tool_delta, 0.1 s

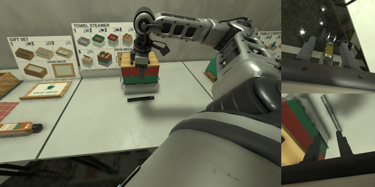R 7 260 385, -1 99 12, -13 11 -99, 36. L -390 223 -29, 0 100 0, 60 0 80, 55. Base. Head -40 46. Camera 455, 0 72 70, 100 0 0

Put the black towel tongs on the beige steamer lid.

R498507532499500483496 L500500500 B500500500
